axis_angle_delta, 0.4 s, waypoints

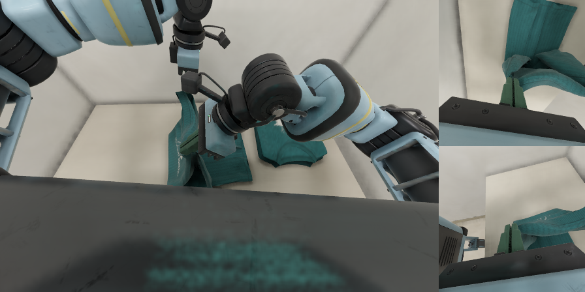R 307 91 1091, -9 70 -71, 99 13 0, 2. L 517 122 1093, -3 17 -98, -99 -13 0, 2. Base. Camera 140 5 1374, 53 4 -85, 7 -100 0

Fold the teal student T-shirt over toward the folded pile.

right position: 0.0 0.0 0.0; gripper: 0.0
left position: 0.0 0.0 0.0; gripper: 0.0
base: 0.0 0.0 0.0
